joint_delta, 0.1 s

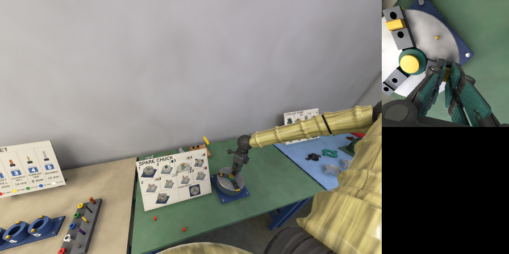R joints 155 69 -9 121 90 50 13, 508 -528 127, 1 1 -100, 37 -93 0, 11. Torso joints 786. Base. Camera 131 -36 832, 76 -33 -57, -40 -92 0

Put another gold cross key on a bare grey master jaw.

R491502506498496498502489 B500500500
